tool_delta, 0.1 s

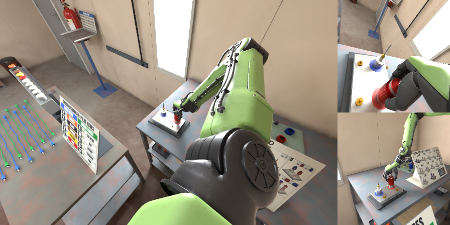R 57 646 524, 0 100 0, -35 0 94, 39, tips 14 18 125, 23 72 125, 6 72 125, -10 44 55. Base. Head -52 50. Camera 1586, 0 77 64, 100 0 0

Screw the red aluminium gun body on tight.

R500499502500500500505t501497500i500503500m500503500r500500500 B500500500
